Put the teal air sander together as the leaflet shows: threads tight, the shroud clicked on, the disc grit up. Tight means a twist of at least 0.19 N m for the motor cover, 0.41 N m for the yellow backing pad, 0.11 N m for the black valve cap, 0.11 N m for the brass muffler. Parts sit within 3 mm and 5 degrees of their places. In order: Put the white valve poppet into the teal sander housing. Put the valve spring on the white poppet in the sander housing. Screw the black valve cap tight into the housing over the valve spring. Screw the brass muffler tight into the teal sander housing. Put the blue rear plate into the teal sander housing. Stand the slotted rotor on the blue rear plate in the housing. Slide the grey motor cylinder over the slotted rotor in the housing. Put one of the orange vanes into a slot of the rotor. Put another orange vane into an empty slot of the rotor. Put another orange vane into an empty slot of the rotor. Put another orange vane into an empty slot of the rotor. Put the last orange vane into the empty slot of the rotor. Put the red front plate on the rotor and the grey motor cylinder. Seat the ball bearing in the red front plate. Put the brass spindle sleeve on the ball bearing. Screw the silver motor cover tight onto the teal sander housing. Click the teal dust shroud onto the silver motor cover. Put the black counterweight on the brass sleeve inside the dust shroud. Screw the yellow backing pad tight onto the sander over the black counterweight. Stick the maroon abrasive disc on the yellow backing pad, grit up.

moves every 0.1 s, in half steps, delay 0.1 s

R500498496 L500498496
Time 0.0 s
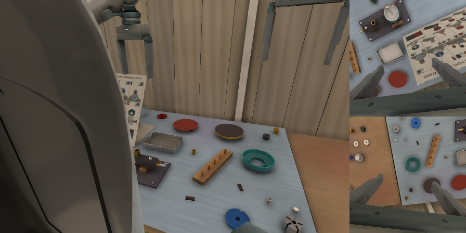C525 R577519373500600500421500561128e590485295 L464537427500600500421500561128e390506406

L488500497504498500500
L470506501510496497500e460492486
L444514506517492494500e419486472
L416522510523488490500
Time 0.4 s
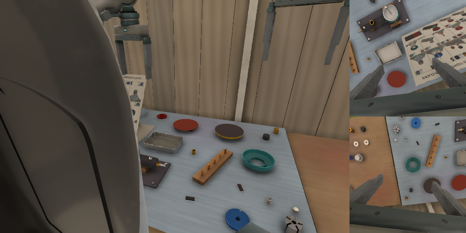C525 R577519373500600500421500561128e590485295 L462538427500600503420499560128e388506405

L397526511529484488500e369508446
L387530509530484488500
L384530510532482489500
L384530510532482489500
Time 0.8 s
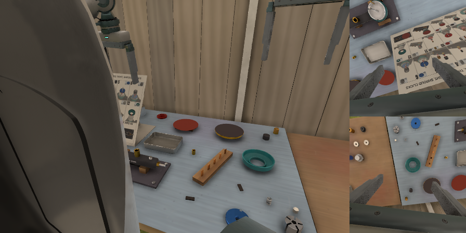C525 R577519373500600500421500561128e590485295 L447542429505598517415495553128e369506398

L382530509533482487500
L382530509533482487500
L380528510533484487500
L382526511532484489500
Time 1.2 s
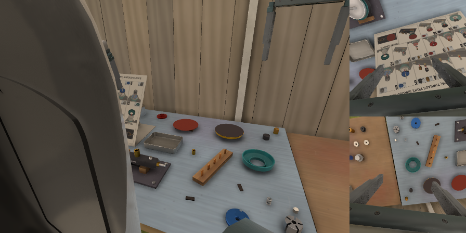C525 R577519373500600500421500561128e590485295 L429547431509593535410492544128e349512385

L380526510532482489500
L380526508532482489500
L379526508533482487500e406524362
L379526508535482488500
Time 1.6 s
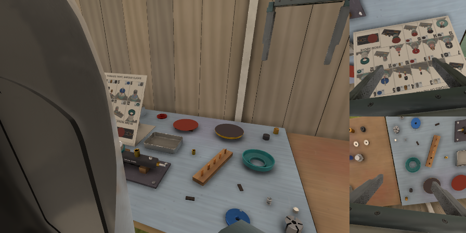C525 R577519373500600500421500561128e590485295 L411552434511585551406491534128e331516366

L390524506530484488500
Re498502506 L410518505525488491500e450520392
L439512502517492494500
hold
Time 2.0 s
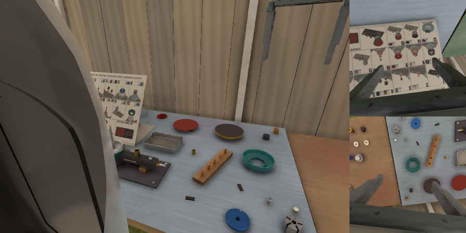C525 R577519373500600500421500561128e590485296 L394556435511576564403493525128e319519345

hold
hold
hold
L499496497
hold
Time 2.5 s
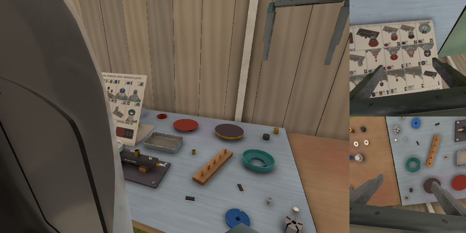C525 R577519373500600500421500561128e590485296 L392556435510574567403493523128e317521340

hold
hold
L500494496
hold
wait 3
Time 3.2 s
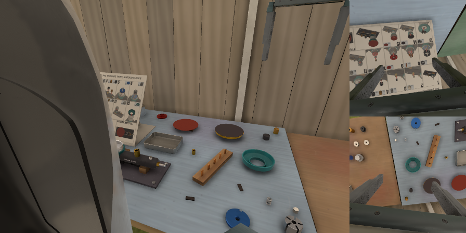C525 R577519373500600500421500561128e590485296 L391556435510574567403493523128e317521340

L501496496
R501492496 L501490496
R501482496e497482503 L501480496e502482505
R501468496e497466503 L501466498e502468505
R499452497e497452503 L499452497e502452505
R500440496e497442503 L499438497e502444505
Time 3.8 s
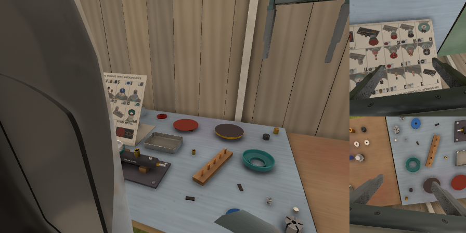C525 R577517373500600500421500561128e590483296 L392554435510574567403492523128e317519340

R500426496e494434504 L500426496e502438507
R500426496e494432504 L501424496e502434507
R501430496e494434504 L501430496e502434505
R501436496e496438505 L501434498e502438505
